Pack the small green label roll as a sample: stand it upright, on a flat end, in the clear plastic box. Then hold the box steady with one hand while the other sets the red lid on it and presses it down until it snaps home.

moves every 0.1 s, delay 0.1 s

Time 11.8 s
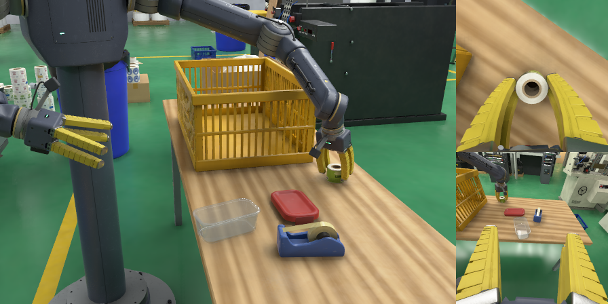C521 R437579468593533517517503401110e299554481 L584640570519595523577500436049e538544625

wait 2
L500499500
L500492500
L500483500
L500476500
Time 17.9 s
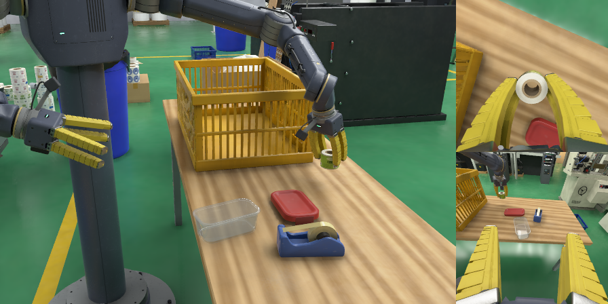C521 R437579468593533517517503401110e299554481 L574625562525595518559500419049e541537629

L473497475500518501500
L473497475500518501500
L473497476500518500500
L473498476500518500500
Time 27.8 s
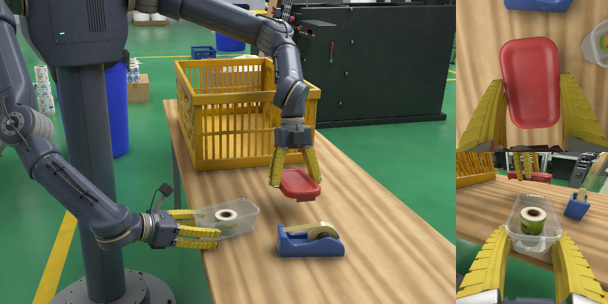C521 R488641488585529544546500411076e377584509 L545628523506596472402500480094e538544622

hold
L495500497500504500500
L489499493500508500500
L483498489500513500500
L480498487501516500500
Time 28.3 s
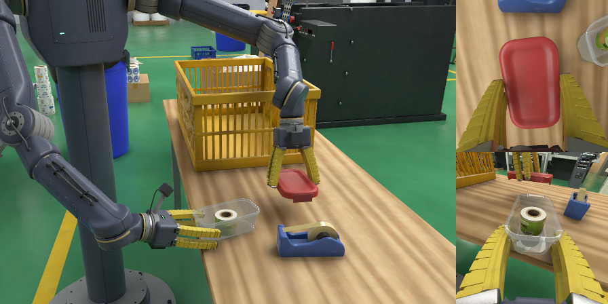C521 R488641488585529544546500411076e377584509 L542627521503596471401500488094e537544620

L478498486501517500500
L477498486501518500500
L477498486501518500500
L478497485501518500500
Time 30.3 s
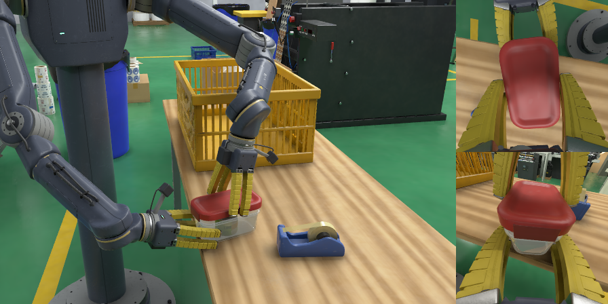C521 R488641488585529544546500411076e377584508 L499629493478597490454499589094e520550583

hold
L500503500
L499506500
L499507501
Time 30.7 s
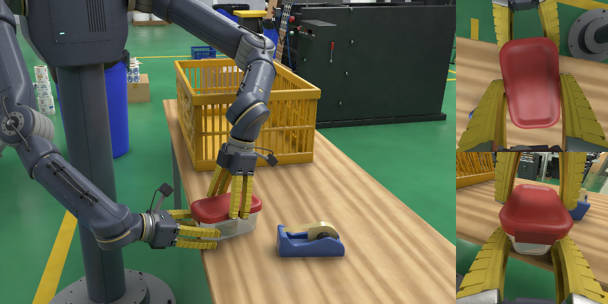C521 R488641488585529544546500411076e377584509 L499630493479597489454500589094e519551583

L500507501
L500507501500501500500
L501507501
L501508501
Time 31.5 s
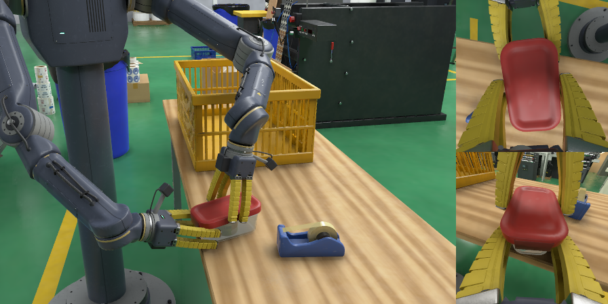C521 R488641488585529544546500411076e377584509 L499632493479597489454500589094e518552582

hold
hold
L501513501
L501515501
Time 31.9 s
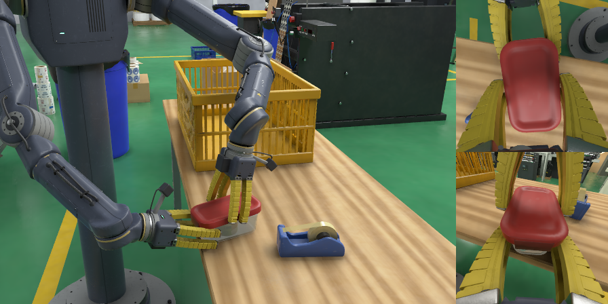C521 R488641488585529544546500411076e377584509 L499632493479597489454500589094e518552582

hold
hold
hold
L500512501
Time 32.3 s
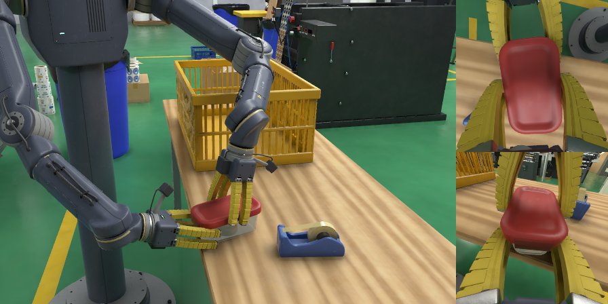C521 R488641488585529544546500411076e377584509 L499633493479597490454500589094e518553582

L500514501
hold
hold
hold
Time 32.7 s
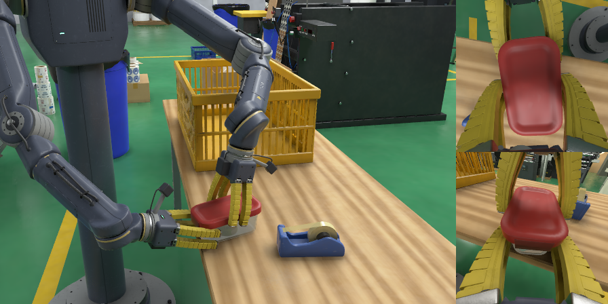C521 R488641488585529544546500411076e377584509 L499634493479597489454500589094e518553582

L500505501
L500499501
L500496501498500501500
L500493500497500502500
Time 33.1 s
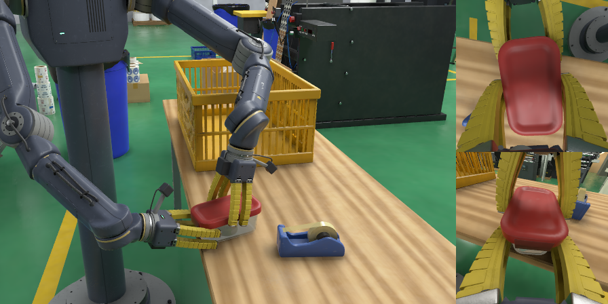C521 R488641488585529544546500411076e377584509 L499634493479597489454500589094e518553583

L500493500497500503500
L500496499497499503500
L499498500
L499499500499500501500
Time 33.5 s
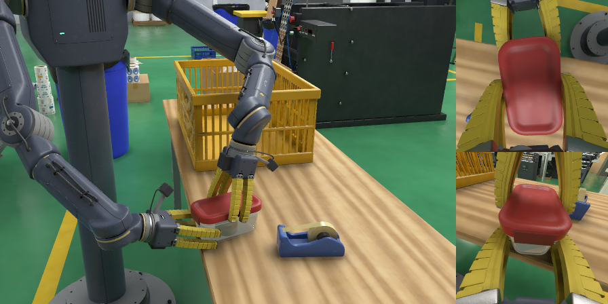C521 R488641488585529544546500411076e377584509 L499632493476596484453503588094e520553586

hold
hold
L501503500
L501506501
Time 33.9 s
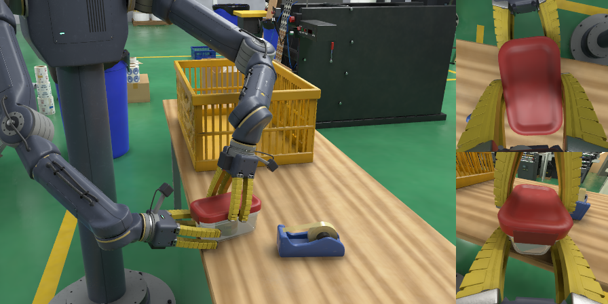C521 R488641488585529544546500411076e377584509 L499632493475595484454503589094e520554586

L500507501
L500506500
L500505500
hold
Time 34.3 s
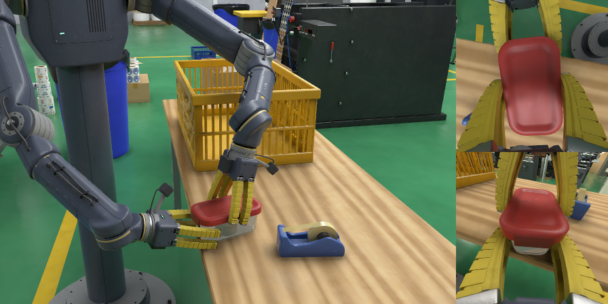C521 R488641488585529544546500411076e377584509 L499634493475595484454503589094e519555586

hold
L500502500
L500503500
L500504500
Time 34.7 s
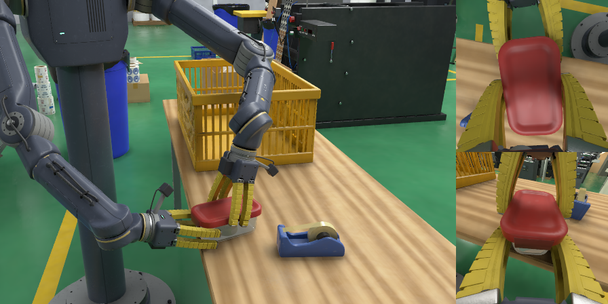C521 R488641488585529544546500411076e377584509 L499635493475595484454503589094e519555586

L500506500
L500507501
L500509501
hold
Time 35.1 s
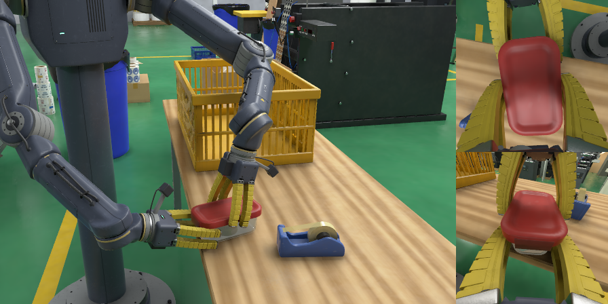C521 R488641488585529544546500411076e377584509 L499635493475595484454503589094e519556586

hold
L500506501500500499514
L500504501
L500503501
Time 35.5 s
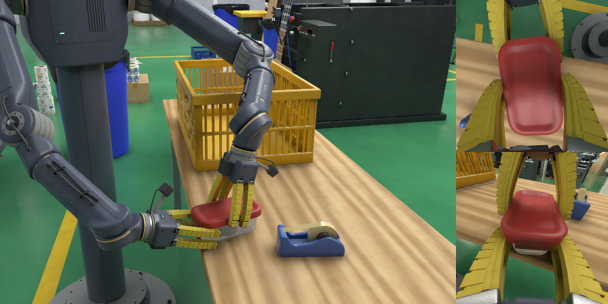C521 R488641488585529544546500411076e377584509 L499635493475596484454503589094e519556586

R500500500500500500527
hold
hold
hold
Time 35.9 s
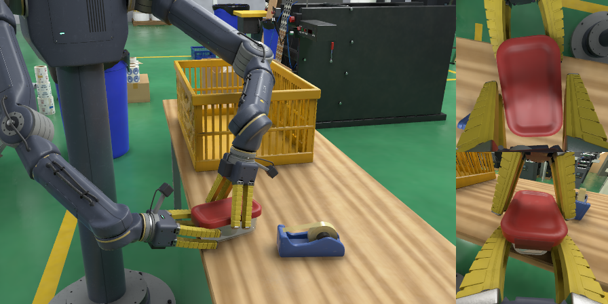C521 R488641488585529544546500411082e377584509 L499636494476596484454503589110e519556586

hold
hold
L501498500
L503490502
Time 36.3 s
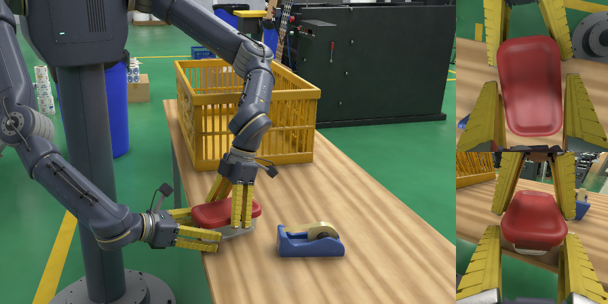C521 R488641488585529544546500411104e377584509 L499636494476596484454503589110e519556586

L505480503
L507471504
R498499499 L508465505
R491497496 L507461505
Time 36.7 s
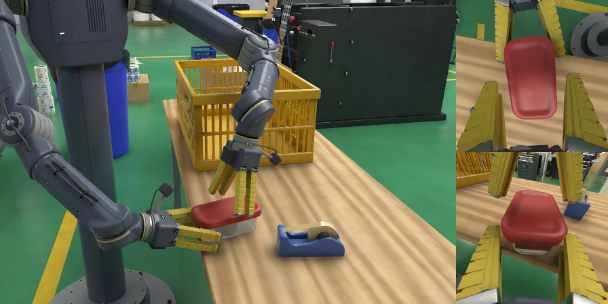C521 R488641488585529544546500411104e376584508 L502624495476596483454504589110e524550589

R483494492 L507460504e514475505
R477491488 L505468503e510478503
R474488487 L504478503
R474483487 L502490501
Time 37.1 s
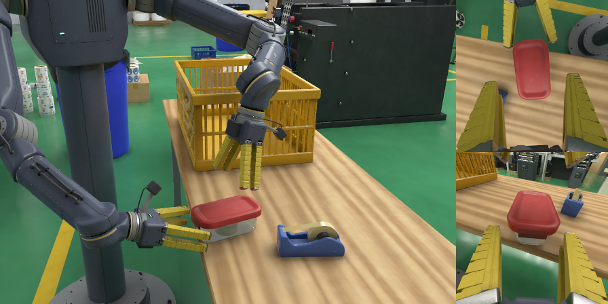C521 R479637483585529543545500411104e364586504 L504610497476596484454504589110e528541591

R476478488 L501497500
R481480490
R487486494
R494493497 L500500500
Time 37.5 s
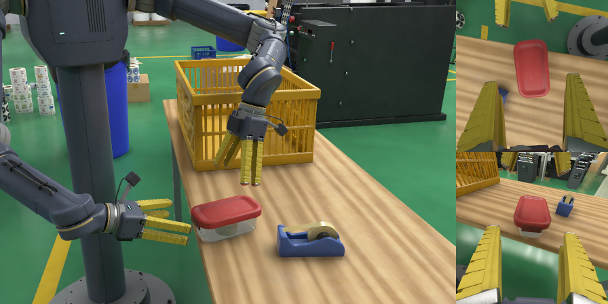C521 R470629479585529543545500411104e352585499 L504610497476596484454503589110e529541591

R498498499
hold
R500500500
hold
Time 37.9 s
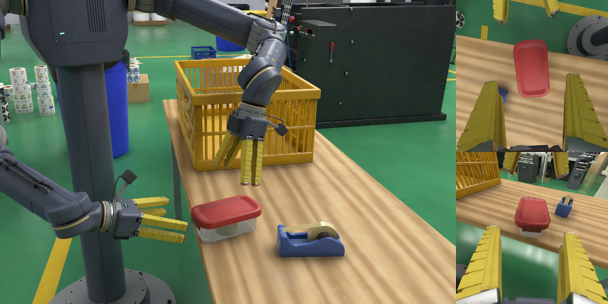C521 R470629479585529544546500411104e351585499 L504610497476596484454503589110e529541591

hold
hold
hold
hold
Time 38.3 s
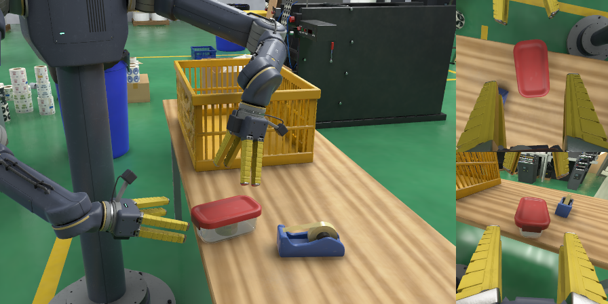C521 R470629479585529544546500411104e352585499 L504610497476596484454503589110e529541591

hold
hold
hold
hold
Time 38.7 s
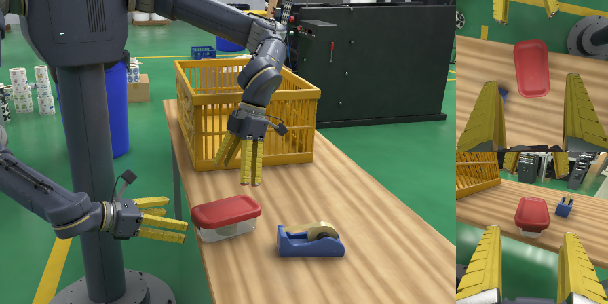C521 R470629479585529544546500411104e352585499 L504610497476596484454503589110e529541591

done
